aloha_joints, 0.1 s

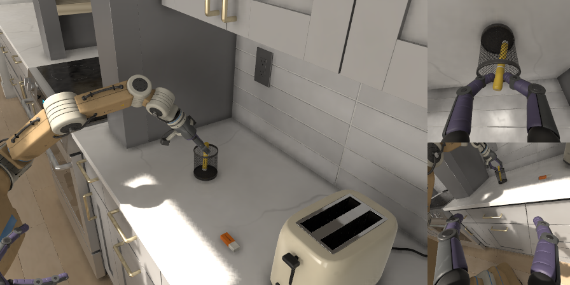R joints 95 50 -56 145 -45 -11 -126, 341 -27 111, 36 90 -26, 82 -43 -37, 126, tips 0 -74 146, 0 74 147. L joints 139 -7 123 62 46 36 143, 599 479 106, 49 35 -80, -59 81 0, 12, tips 0 15 145, 0 -13 146. Torso joints 333. Camera 797 -495 741, -15 84 -53, 98 19 3
[2.429, -0.115, 2.147, 1.075, 0.805, 0.620, 2.488, 0.09, 0.000, 0.015, 0.145, 0.000, -0.013, 0.146, 1.654, 0.868, -0.973, 2.523, -0.782, -0.200, -2.193, 1.00, 0.000, -0.074, 0.146, 0.000, 0.074, 0.147, 0.333]

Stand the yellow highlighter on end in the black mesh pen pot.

[2.428, -0.115, 2.147, 1.075, 0.805, 0.620, 2.488, 0.11, 0.000, 0.018, 0.145, 0.000, -0.015, 0.146, 1.654, 0.868, -0.973, 2.523, -0.782, -0.200, -2.193, 1.00, 0.000, -0.074, 0.146, 0.000, 0.074, 0.147, 0.333]
